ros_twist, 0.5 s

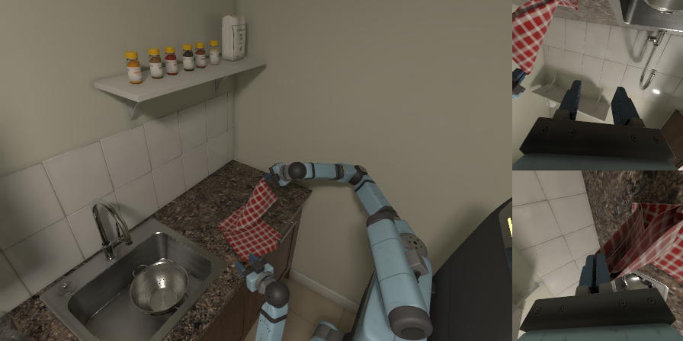R 672 -271 1217, 81 -12 -57, -57 5 -82, 3. L 532 116 1114, 92 -35 -17, 35 94 0, 50. Camera 200 655 1921, 42 -72 -54, -84 -53 6

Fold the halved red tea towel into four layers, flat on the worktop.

right_twist: {linear: {x: -0.027, y: 0.136, z: 0.022}, angular: {x: -0.39, y: 0.00, z: 0.51}}
right_gripper: {position: 0.000}
left_twist: {linear: {x: -0.039, y: -0.131, z: -0.021}, angular: {x: 0.02, y: 0.06, z: -0.10}}
left_gripper: {position: 0.070}
